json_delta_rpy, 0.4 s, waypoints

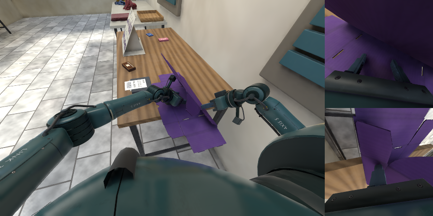R 421 -307 834, 52 41 -75, -35 90 25, 0. L 540 -242 798, 30 -76 -57, -93 -37 0, 70. Base. Head -14 49. Camera 104 -19 1254, 64 -16 -75, -25 -97 0

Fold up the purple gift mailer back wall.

{"right": {"position": {"x": 2.2, "y": -31.5, "z": 20.0}, "rotation": {"roll": 7.4, "pitch": -11.4, "yaw": -2.9}}, "left": {"position": {"x": 0.0, "y": 1.1, "z": -5.9}, "rotation": {"roll": 0.8, "pitch": 0.4, "yaw": 0.0}}, "base": {"forward": 0.0, "left": 0.2, "turn_left": 0.0}}
